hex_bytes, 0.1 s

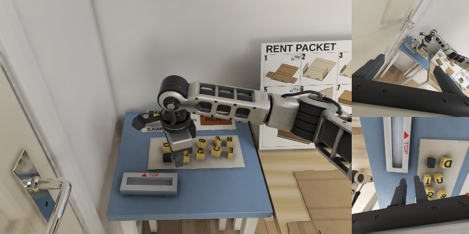R -18 576 495, 1 100 1, -26 0 97, 18. L -100 341 -103, -13 29 95, 90 -37 23, 110. Camera 648, -3 66 75, 100 4 0

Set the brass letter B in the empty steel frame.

7FE801800800800801D5A8008008027FF800800000
